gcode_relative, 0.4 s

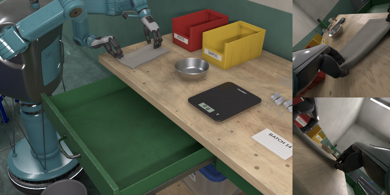R 509 -19 181, 69 -32 -64, 59 -26 76, 1, tips 15 36 124, 21 53 126, 4 52 126. L 633 137 171, 8 -7 -99, -77 63 -11, 28, tips 15 -24 125, 21 -67 126, 5 -67 126. Camera 928 -1336 846, -19 82 -55, 98 20 -4

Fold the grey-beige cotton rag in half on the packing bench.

T1 G91 G1 X-0.4 Y-0.1 Z0.0 A0.0 B0.0 C0.0 S0.0
T2 G91 G1 X0.0 Y0.0 Z0.0 A0.0 B0.0 C0.0 S11.1
T2 M100 (thumb) 0.1 -5.5 0.2
T2 M100 (index) 0.0 6.8 0.3
T2 M100 (middle) -0.5 6.2 0.1
